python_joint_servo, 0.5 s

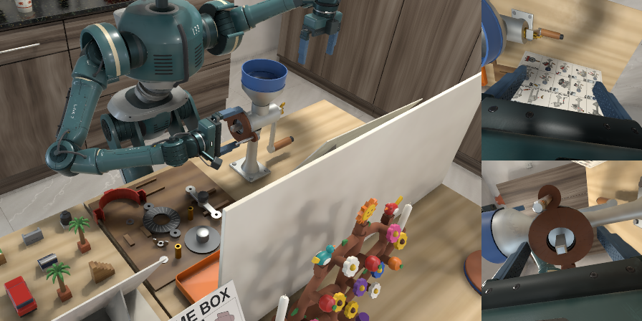R joints 38 42 -49 110 -50 41 19, 409 2 973, 0 100 -1, 0 -1 -100, 110. L joints 128 47 -97 88 116 -111 44, 440 265 1150, 0 0 -100, 0 100 0, 110. Torso joints 330. Base. Camera 1192 -697 1682, -58 54 -62, 64 77 7
right.servo_j([0.658, 0.726, -0.847, 1.922, -0.866, 0.716, 0.336])
right.gripper.move(0.110)
left.servo_j([2.232, 0.826, -1.696, 1.537, 2.020, -1.942, 0.769])
left.gripper.move(0.110)
torso.move(0.330)
base.move(0.000, 0.000, 0.000)

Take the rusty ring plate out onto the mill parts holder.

right.servo_j([0.656, 0.725, -0.846, 1.922, -0.865, 0.715, 0.334])
right.gripper.move(0.091)
